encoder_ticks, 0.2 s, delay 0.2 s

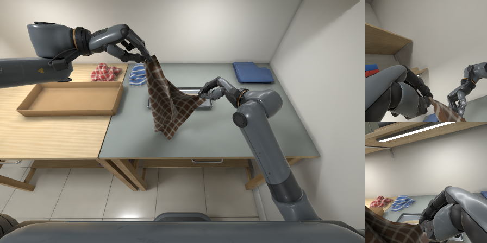R joints 2 21 -17 130 29 -58 51, 539 -74 215, 17 75 -64, 98 -10 15, 0, tips 16 46 121, 24 53 123, 6 55 123, -14 43 57. L joints 93 91 -108 112 22 44 73, 522 109 372, 4 -70 -72, -27 68 -68, 0, tips 17 -51 120, 25 -60 126, 6 -40 118, -14 -43 57. Torso joints 663. Base. Head 0 54. Camera 123 0 628, 58 0 -81, 0 -100 0
2065,2286,1855,3531,2380,1388,2634,0,16,46,121,24,53,123,6,55,123,-14,43,57,3106,3079,817,3328,2296,2554,2877,0,17,-51,120,25,-60,126,6,-40,118,-14,-43,57,663,0,0,2048,2048,2667

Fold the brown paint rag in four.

2107,2314,1853,3573,2317,1297,2661,0,22,74,105,23,39,117,6,40,116,-13,43,56,3123,3159,819,3438,2278,2358,2920,0,22,-74,106,23,-36,115,6,-37,116,-13,-43,57,663,0,0,2048,2048,2667
